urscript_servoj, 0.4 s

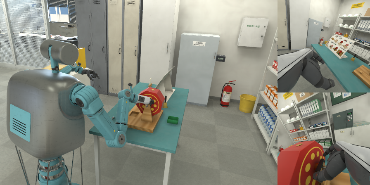R joints 26 22 -5 130 -14 -91 102, 567 -341 189, 81 16 -57, 20 -98 0, 42, tips 15 8 125, 15 85 126, 6 44 73. L joints 67 35 -21 60 87 -67 16, 688 266 210, 0 -82 -57, -100 0 1, 41, tips 15 -8 125, 15 -85 126, 6 -44 74. Torso joints 225. Base. Camera -544 -915 756, 80 47 -37, 52 -85 4
servoj([0.4570, 0.3776, -0.0926, 2.2619, -0.2529, -1.5883, 1.7832]) # right
rq_move(144) # right
set_thumb([0.015, 0.008, 0.125]) # right
set_index([0.015, 0.085, 0.126]) # right
set_middle([0.006, 0.044, 0.073]) # right
servoj([1.1641, 0.6133, -0.3643, 1.0465, 1.5112, -1.1690, 0.2866]) # left
rq_move(145) # left
set_thumb([0.015, -0.008, 0.125]) # left
set_index([0.015, -0.085, 0.126]) # left
set_middle([0.006, -0.044, 0.074]) # left
set_torso([0.225])
set_base([0.000, 0.000, 0.0000])

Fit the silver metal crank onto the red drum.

servoj([0.5317, 0.3813, -0.0662, 2.3277, -0.2146, -1.7118, 1.7179]) # right
rq_move(145) # right
set_middle([0.006, 0.044, 0.074]) # right
set_index([0.015, -0.086, 0.126]) # left
